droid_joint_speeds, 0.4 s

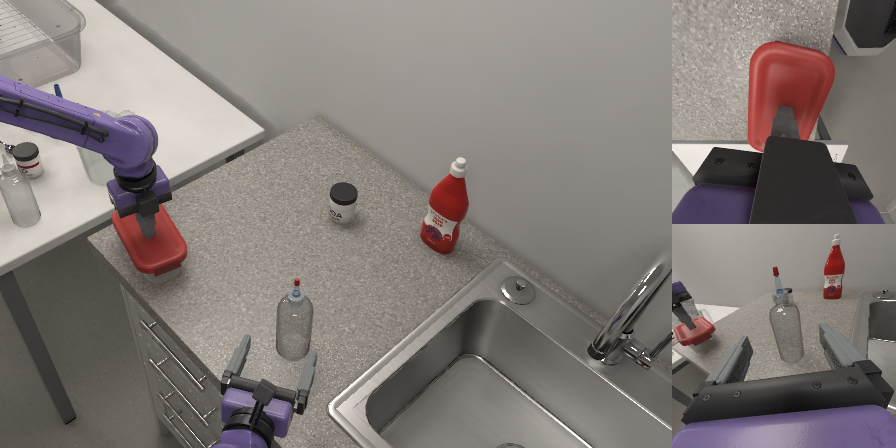R joints 110 62 41 129 -53 45 118, 535 -136 116, 84 53 -13, 53 -85 1, 94. L joints 132 27 27 91 -28 -67 -54, 549 241 76, 2 0 -100, -98 20 -2, 0. Torso joints 780. Camera 175 -523 975, 52 44 -73, 71 -70 8

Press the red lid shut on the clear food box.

[0.02, 0.03, -0.01, 0.04, -0.01, 0.01, -0.03, 0.00, 0.18, 0.03, 0.00, 0.06, 0.09, -0.14, 0.04, 1.00, 0.000]
